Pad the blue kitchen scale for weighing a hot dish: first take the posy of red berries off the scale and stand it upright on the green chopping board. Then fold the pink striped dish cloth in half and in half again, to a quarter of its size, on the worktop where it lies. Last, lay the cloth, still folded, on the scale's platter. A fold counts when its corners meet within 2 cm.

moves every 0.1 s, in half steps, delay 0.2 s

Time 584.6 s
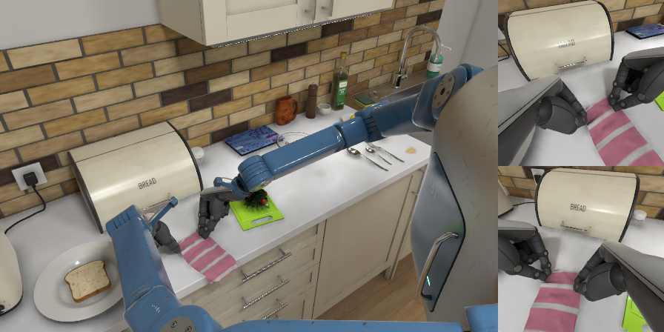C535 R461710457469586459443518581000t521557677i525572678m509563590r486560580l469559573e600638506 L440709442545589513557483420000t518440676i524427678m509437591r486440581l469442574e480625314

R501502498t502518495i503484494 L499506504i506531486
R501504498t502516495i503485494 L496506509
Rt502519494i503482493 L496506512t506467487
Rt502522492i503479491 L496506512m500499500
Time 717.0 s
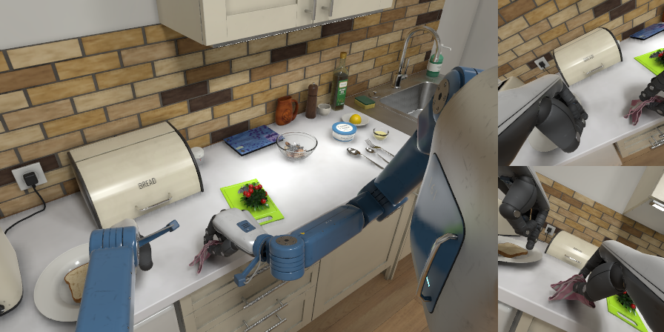C535 R470689427451581531454446570000t521555677i523576679m509564589r486561579l468560572e598679462 L430684407514597519557508419000t530437614i525433677m509438605r486443594l468445585e471611266

R489436534487510494500
R492442529489508495500
R495456521493508495500
R496474512497504498500
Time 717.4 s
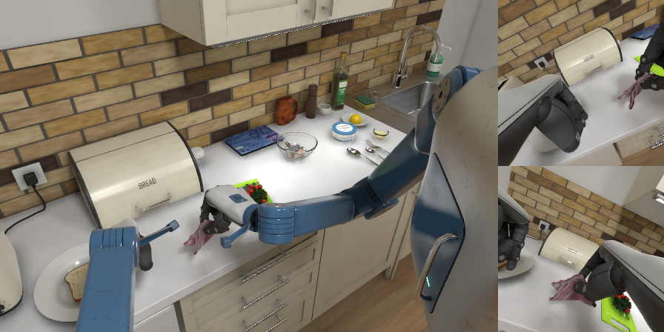C535 R468677434457587525457456578000t521555677i523576679m509564589r486561579l468560572e591678462 L430684407514597519557508419000t530437614i525433677m509438605r486443594l468445585e471611266

hold
R501498498
hold
hold
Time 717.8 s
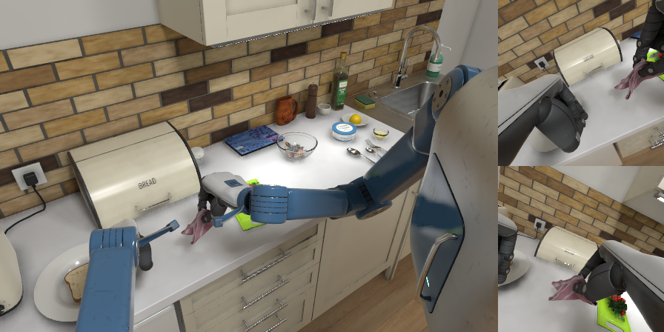C535 R467672437460589522458460581000t521555677i523576679m509564589r486561579l468560572e587678461 L430684407514597519557508419000t530437614i525433677m509438605r486443594l468445585e471611266

R502498497
hold
hold
hold
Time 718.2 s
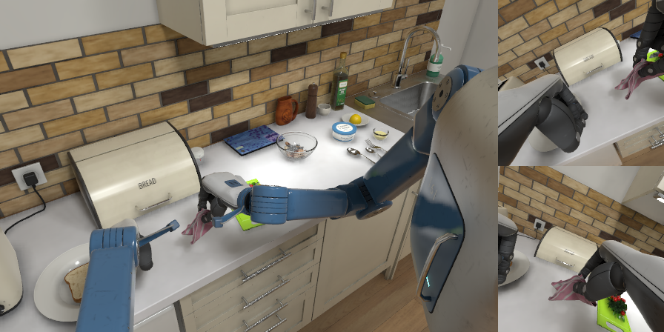C535 R467672437459589523458460581000t521555677i523576679m509564589r486561579l468560572e587678461 L430684407514597519557508419000t530437614i525433677m509438605r486443594l468445585e471611266

hold
hold
hold
hold
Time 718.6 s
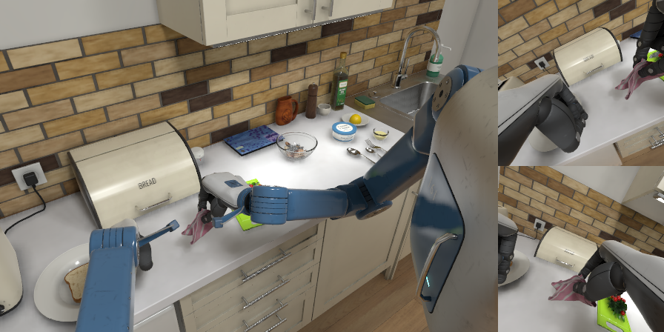C535 R467672437459589523458460581000t521555677i523576679m509564589r486561579l468560572e587678461 L430684407514597519557508419000t530437614i525433677m509438605r486443594l468445585e471611266

hold
hold
hold
hold
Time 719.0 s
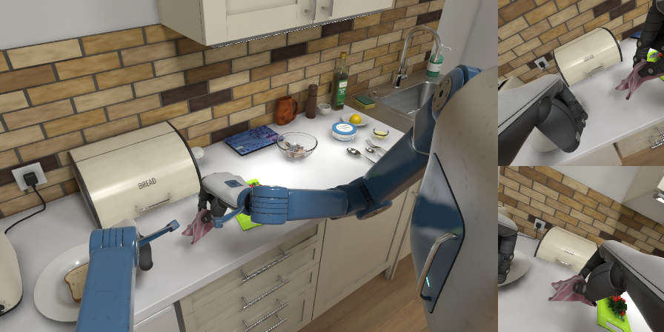C535 R467672437459589523458460581000t521555677i523576679m509564589r486561579l468560572e587678461 L430684407514597519557508419000t530437614i525433677m509438605r486443594l468445585e471611266

hold
hold
hold
R509490521500504500500e498492513
R517480546500508500500e506488526
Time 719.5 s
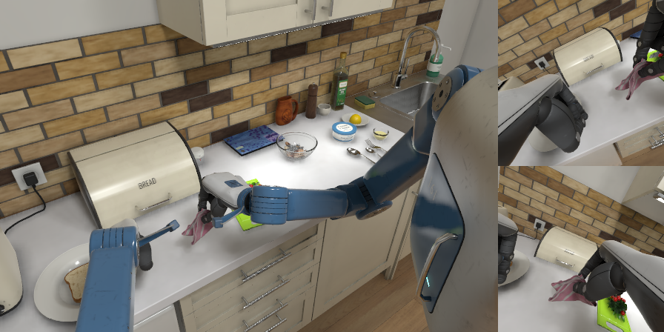C535 R467672437459589523458460581000t521555677i523576679m509564589r486561579l468560572e587678461 L430684407514597519557508419000t530437614i525433677m509438605r486443594l468445585e471611266

R525470576499512502500e515482538
R530466592500514500500e520480541
R533462599502516501500e522476545
R533460599502516501500e522474542
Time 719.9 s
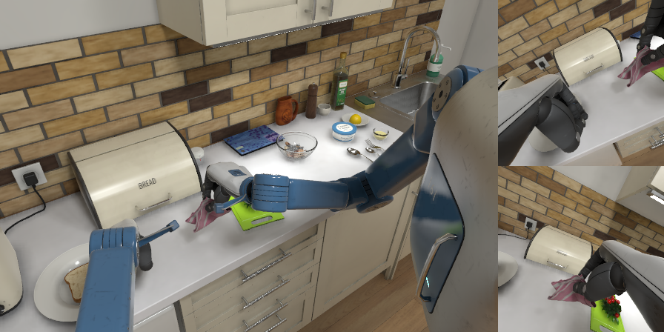C535 R470668448460588525463460584000t521555677i523576679m509564589r486561579l468560572e589676465 L430684407514597519557508419000t530437614i525433677m509438605r486443594l468445585e471611266

R533462599502516501500e522474542
R532462601500516500500e523474541
R532464601502518501500e521472539
R532466601503518500500e522472538
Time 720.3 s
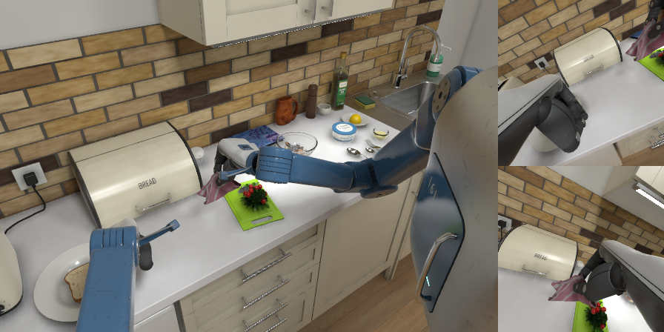C535 R476662468463588528472460587000t521555677i523576679m509564589r486561579l468560572e596671475 L430684407514597519557508419000t530437614i525433677m509438605r486443594l468445585e471611266

R534474602503518500500e525474534
R531478605502518501500t503525491e524476529
R531484605502522501500e518480523
R530490604503526500500e509484519
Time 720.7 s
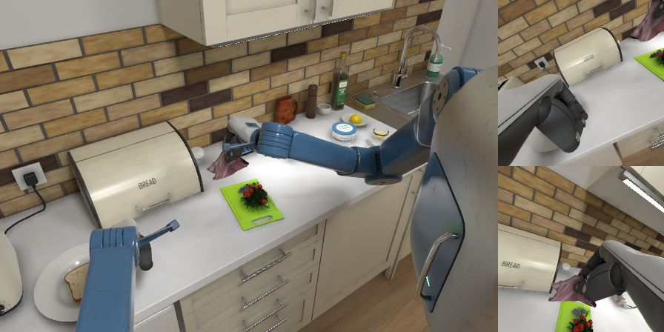C535 R482656490466588532482460590000t521555677i523576679m509564589r486561579l468560572e602665483 L430684407514597519557508419000t530437614i525433677m509438605r486443594l468445585e471611266

R528498603503526500500e504486515
R527502604503526500500e504488512
R527506607503526500500e502488511
R528506606503528500500e498490510
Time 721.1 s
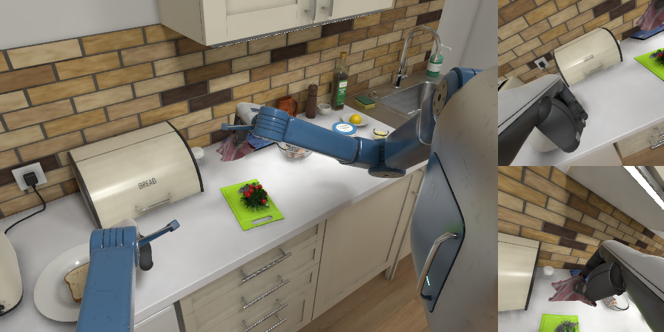C535 R488655511471588537496460592000t521555677i523576679m509564589r486561579l468560572e607661487 L430684407514597519558508419000t530437614i525433677m509438605r486443594l468445585e471611266

R527508604503526500500e493490510
R527506604503526500500e488490511
R526506606503526500500e485490511
R528508606502528501500e482488512
